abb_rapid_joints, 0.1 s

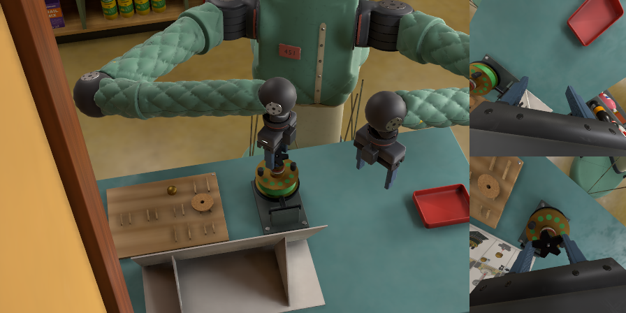R joints 99 33 -76 116 -75 103 -161, 623 -27 156, 0 0 -100, -91 41 0, 56. L joints 107 49 -83 110 108 -104 26, 689 214 203, 0 0 -100, 62 79 0, 75. Torso joints 455. Camera 1808 105 1514, -65 -13 -75, -16 99 -4
T_ROB_R: MoveAbsJ [98.9,33.0,-76.2,115.6,-75.3,103.3,-160.8], vmax, fine, tool0;
T_ROB_R: g_MoveTo 55.9;
T_ROB_L: MoveAbsJ [107.3,49.2,-83.2,109.9,107.5,-104.2,25.5], vmax, fine, tool0;
T_ROB_L: g_MoveTo 75.2;
Set_torso [454.8];

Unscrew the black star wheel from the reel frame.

T_ROB_R: MoveAbsJ [98.9,33.0,-76.0,115.5,-75.2,103.4,-160.8], vmax, fine, tool0;
T_ROB_R: g_MoveTo 46.1;
T_ROB_L: MoveAbsJ [107.3,49.2,-83.2,110.0,107.5,-104.2,25.5], vmax, fine, tool0;
